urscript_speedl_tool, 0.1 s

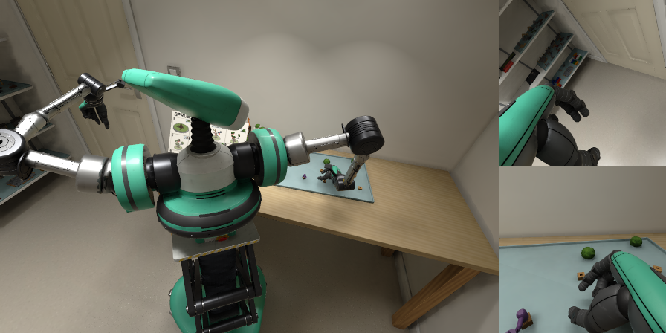R 397 792 910, -41 74 53, 59 -22 78, 14, tips 15 27 125, 15 67 125, 6 44 74, -10 40 66, -21 39 60. L -600 504 879, 0 100 0, 75 0 -66, 45, tips 15 -16 124, 24 -76 125, 6 -77 125, -10 -40 66, -21 -39 59. Base. Camera 835, 2 63 77, 100 -3 0

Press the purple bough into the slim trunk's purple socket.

speedl(in_tool([0.037, -0.008, -0.007, -0.56, -0.39, 0.81]), a=5) # right
rq_move(219) # right
set_thumb([0.000, 0.000, 0.000]) # right
set_index([0.000, 0.000, 0.000]) # right
set_middle([0.000, 0.000, 0.000]) # right
set_ring([0.000, 0.000, 0.000]) # right
set_little([0.000, 0.000, 0.000]) # right
speedl(in_tool([0.000, 0.000, 0.000, 0.00, 0.00, 0.00]), a=5) # left
rq_move(134) # left
set_thumb([0.000, 0.000, 0.000]) # left
set_index([0.000, 0.000, 0.000]) # left
set_middle([0.000, 0.000, 0.000]) # left
set_ring([0.000, 0.000, 0.000]) # left
set_little([0.000, 0.000, 0.000]) # left
set_base([0.000, 0.000, 0.00])
